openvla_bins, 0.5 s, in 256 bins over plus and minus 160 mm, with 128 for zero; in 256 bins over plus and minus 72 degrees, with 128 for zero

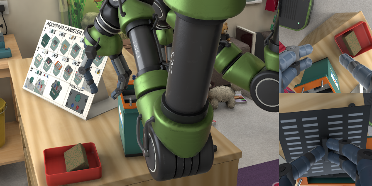R 74 -71 1224, 8 88 48, 17 46 -87, 2, tips 0 -9 144, 12 10 146, -12 9 146. L -80 -9 972, 1 92 40, -93 -14 34, 40, tips 0 30 146, 12 -28 146, -12 -28 147. Base. Camera 672, -2 -92 -40

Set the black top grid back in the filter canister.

94 146 128 129 129 128 0 128 128 128 128 128 128 128 128 128 128 128 128 128 128 128 82 128 128 128 128 128 128 128 128 128 128 128 128
